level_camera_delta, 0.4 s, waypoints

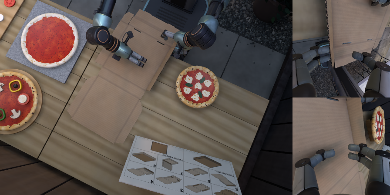R -29 1058 333, 66 73 -18, 55 -64 -54, 28, tips 0 -23 129, 12 23 131, -12 23 131. L 103 1045 409, -40 88 24, -76 -47 46, 50, tips 0 34 131, 12 -33 132, -12 -33 132. Base. Camera 1086, 0 99 16, 100 0 0

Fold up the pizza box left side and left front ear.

R501513502498499497509t500490504i500500500m500500500 L492498504500500500499i500501500m500500500 B500500500
